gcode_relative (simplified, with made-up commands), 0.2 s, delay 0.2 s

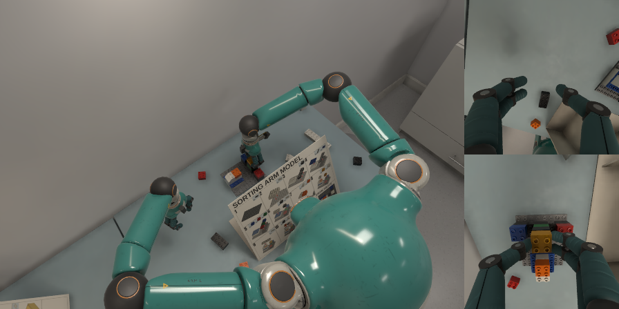R 484 -34 894, 0 0 -100, -100 3 0, 25, tips 0 -22 144, 12 21 146, -12 20 146. L 433 315 953, 0 0 -100, 34 -94 0, 46, tips 0 32 146, 12 -31 147, -12 -31 147. Base. Camera 4 304 1932, 46 -24 -86, -59 -80 -9

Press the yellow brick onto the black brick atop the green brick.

T1 G91 G1 X0.0 Y0.0 Z0.0 A0.0 B0.0 C0.0 S10.4
T2 G91 G1 X0.0 Y0.0 Z0.0 A0.0 B0.0 C0.0 S45.2
